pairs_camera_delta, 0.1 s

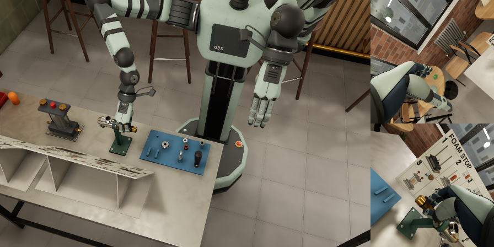R -218 14 1159, -5 57 82, -27 78 -56, 10, tips 12 28 104, 21 50 105, 4 51 105, -9 36 47. L 171 -43 737, -4 57 82, 27 -79 56, 81, tips 13 10 103, 18 -89 104, 3 -89 105, -11 -90 102. Base. Camera 1126, 4 -57 -82

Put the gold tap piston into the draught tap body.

R: position x=-4 y=-3 z=+1 grip=-10 thumb thumb_x=+3 thumb_y=+26 thumb_z=-12 index index_x=-3 index_y=-15 index_z=-6 middle middle_x=+1 middle_y=-12 middle_z=-7 ring ring_x=+0 ring_y=+0 ring_z=+0 | L: position x=+0 y=+0 z=+0 | base forward=+0 left=+0 turn_left=+0.0
